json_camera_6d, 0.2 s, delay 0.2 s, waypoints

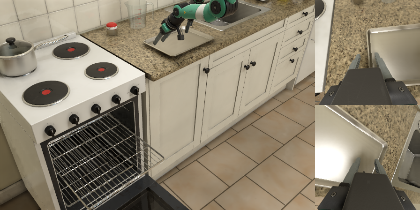R 170 -424 1701, -11 43 90, 43 -79 43, 44. L 8 -320 1558, -40 38 83, 74 -40 54, 44. Base. Camera 1643, 0 -81 -59
{"right": {"position": [0.170, -0.424, 1.701], "rotation": [-0.896, -0.434, 0.094, 0.430, -0.793, 0.432], "gripper": 0.044}, "left": {"position": [0.008, -0.320, 1.558], "rotation": [-0.537, -0.836, 0.118, 0.741, -0.400, 0.539], "gripper": 0.044}, "base": [0.000, 0.000, 0.000]}

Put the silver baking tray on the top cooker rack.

{"right": {"position": [0.206, -0.428, 1.705], "rotation": [-0.786, -0.619, 0.013, 0.567, -0.712, 0.415], "gripper": 0.044}, "left": {"position": [0.019, -0.314, 1.558], "rotation": [-0.504, -0.863, 0.043, 0.736, -0.402, 0.544], "gripper": 0.044}, "base": [0.000, 0.000, 0.000]}
